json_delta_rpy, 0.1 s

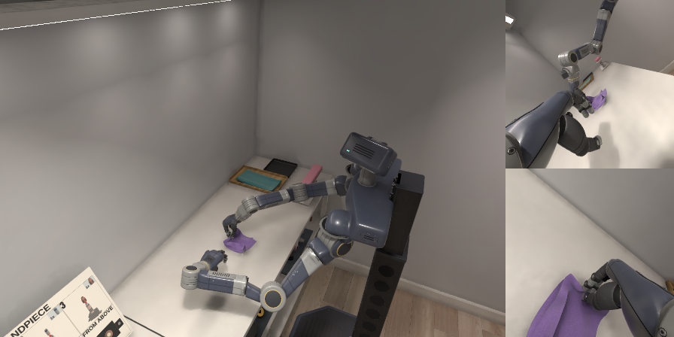R 596 57 30, -9 1 -100, 99 -7 -9, 0, tips 16 39 125, 24 52 126, 6 52 126, -10 41 58, -21 41 52. L 518 303 86, 9 -47 -88, 5 88 -47, 44, tips 15 -17 124, 24 -76 125, 6 -76 126, -10 -40 66, -21 -39 60. Base. Camera -29 1184 1179, 36 -78 -51, -90 -43 2

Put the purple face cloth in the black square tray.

{"right": {"position": {"x": -0.3, "y": 0.2, "z": 2.6}, "ring": {"ring_x": -0.9, "ring_y": 0.7, "ring_z": -0.9}, "little": {"little_x": -0.3, "little_y": 1.0, "little_z": -0.9}}}
